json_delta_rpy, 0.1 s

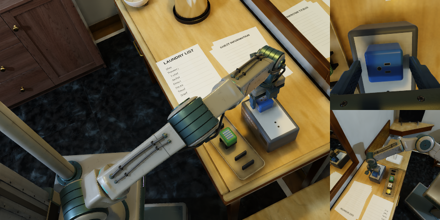R 598 388 126, 0 0 -100, 91 41 0, 75. Camera 431 -236 1152, -15 51 -85, 99 1 -17

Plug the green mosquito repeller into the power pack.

{"arm": {"position": {"x": 0.1, "y": 0.4, "z": 7.3}}}
